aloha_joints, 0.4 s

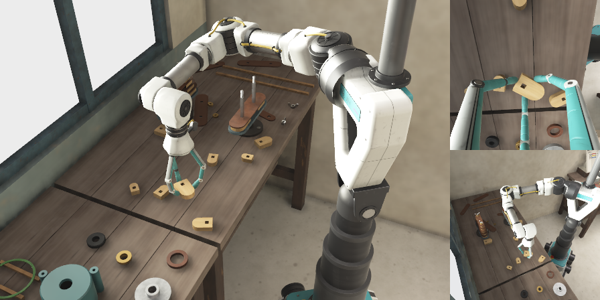R joints 73 60 -82 110 -102 86 119, 446 -234 57, 0 0 -100, -35 94 0, 45, tips 0 -25 199, 26 15 200, -27 15 199. Torso joints 360. Base. Camera 481 841 1051, -12 -77 -63, -98 17 -3
[1.280, 1.048, -1.432, 1.912, -1.775, 1.495, 2.075, 0.25, 0.000, -0.025, 0.199, 0.026, 0.015, 0.200, -0.027, 0.015, 0.199, 0.360, 0.000, 0.000, 0.000]

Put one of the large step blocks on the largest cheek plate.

[1.339, 1.303, -1.345, 2.080, -1.650, 1.581, 2.207, 0.17, 0.000, -0.024, 0.199, 0.017, 0.014, 0.198, -0.019, 0.013, 0.197, 0.360, 0.000, 0.000, 0.000]
